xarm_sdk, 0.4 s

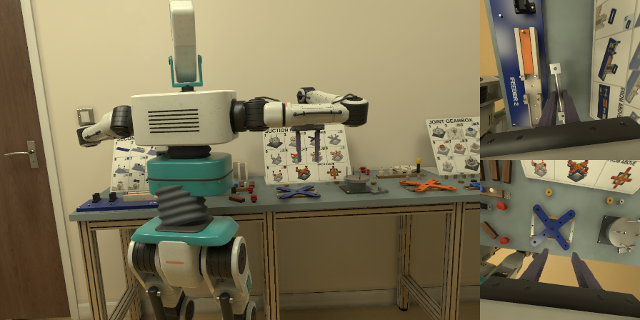R 369 -384 167, 0 0 -100, 23 -97 0, 60. L 357 257 80, 0 0 -100, 94 33 0, 15. Base. Camera -1052 -458 434, 95 24 -18, 24 -97 -5
right.set_servo_cartesian([369.3, -384.3, 167.4, -180.0, 0.1, 13.1])
right.set_gripper_position(400)
left.set_servo_cartesian([356.6, 256.7, 80.2, -179.8, 0.2, 109.5])
left.set_gripper_position(100)
base.move(0.0, 0.0, 0.0)

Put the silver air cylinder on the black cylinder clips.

right.set_servo_cartesian([368.9, -383.8, 167.9, -180.0, 0.1, 13.1])
left.set_servo_cartesian([315.1, 324.4, 86.2, -180.1, -0.2, 107.7])
left.set_gripper_position(0)
base.move(0.0, 0.1, 0.0)
